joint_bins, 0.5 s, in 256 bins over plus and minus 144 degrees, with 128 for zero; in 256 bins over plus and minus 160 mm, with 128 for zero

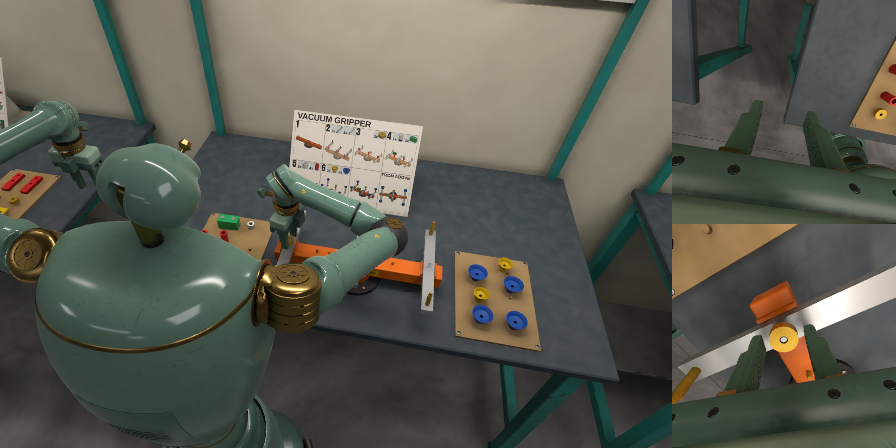R joints 78 37 -76 116 -146 123 137, 416 -135 115, 1 0 -100, 97 -24 1, 42. L joints 130 79 -110 115 143 -122 77, 390 402 242, 0 0 -100, -1 -100 0, 45. Torso joints 334. Base. Camera -360 -377 1019, 69 10 -72, 17 -99 3

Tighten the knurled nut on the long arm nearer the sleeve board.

136 129 118 128 138 118 78 94 128 128 128 128 128 128 128 104 128 128 128 128
